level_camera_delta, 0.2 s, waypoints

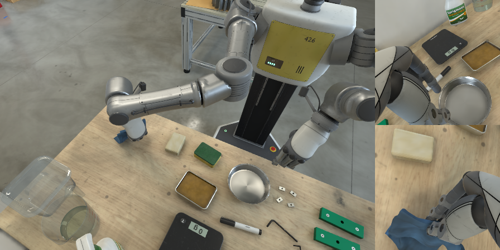R -201 663 470, -37 82 44, 52 57 -63, 0, tips 17 42 135, 26 55 136, 7 56 135, -11 52 132. L 284 565 303, -14 98 11, 63 0 78, 17, tips 15 -28 134, 16 -74 136, 7 -47 80, -11 -43 71. Camera 759, 1 80 60, 100 -1 0

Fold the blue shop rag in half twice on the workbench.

R499499501500501500500t505536482i494480490m499490495r500500500 L500500500t500500500i500500500m500500500r500500500
